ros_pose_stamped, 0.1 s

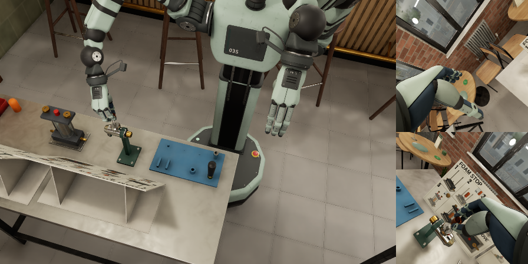R 463 -376 244, -5 21 -98, 97 24 0, 11, tips 13 27 105, 21 50 106, 5 50 105, -8 37 47. L 551 112 552, 0 0 -100, -100 0 0, 81, tips 13 10 103, 18 -89 104, 3 -89 105, -11 -90 102. Base. Camera 1042 43 1126, -56 -12 -82, -27 96 4
right_pose: {position: {x: 0.4628, y: -0.3761, z: 0.2440}, orientation: {x: -0.613, y: -0.782, z: -0.068, w: 0.085}}
right_gripper: {position: 0.0105}
right_thumb: {thumb_x: 0.0131, thumb_y: 0.0267, thumb_z: 0.1047}
right_index: {index_x: 0.0211, index_y: 0.0500, index_z: 0.1058}
right_middle: {middle_x: 0.0045, middle_y: 0.0496, middle_z: 0.1051}
right_ring: {ring_x: -0.0083, ring_y: 0.0365, ring_z: 0.0466}
left_pose: {position: {x: 0.5512, y: 0.1124, z: 0.5516}, orientation: {x: 0.707, y: -0.707, z: -0.001, w: 0.000}}
left_gripper: {position: 0.0806}
left_thumb: {thumb_x: 0.0126, thumb_y: 0.0103, thumb_z: 0.1033}
left_index: {index_x: 0.0178, index_y: -0.0890, index_z: 0.1043}
left_middle: {middle_x: 0.0034, middle_y: -0.0895, middle_z: 0.1053}
left_ring: {ring_x: -0.0106, ring_y: -0.0901, ring_z: 0.1021}
base: {forward: 0.0000, left: 0.0000, turn_left: 0.000}

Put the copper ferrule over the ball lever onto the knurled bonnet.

right_pose: {position: {x: 0.4628, y: -0.3760, z: 0.2442}, orientation: {x: -0.613, y: -0.782, z: -0.068, w: 0.085}}
right_gripper: {position: 0.0000}
right_thumb: {thumb_x: 0.0162, thumb_y: 0.0448, thumb_z: 0.0986}
right_index: {index_x: 0.0181, index_y: 0.0380, index_z: 0.1018}
right_middle: {middle_x: 0.0044, middle_y: 0.0424, middle_z: 0.1020}
right_ring: {ring_x: -0.0083, ring_y: 0.0366, ring_z: 0.0465}
left_pose: {position: {x: 0.5513, y: 0.1127, z: 0.5516}, orientation: {x: 0.707, y: -0.707, z: -0.002, w: 0.001}}
base: {forward: -0.0002, left: -0.0001, turn_left: 0.000}
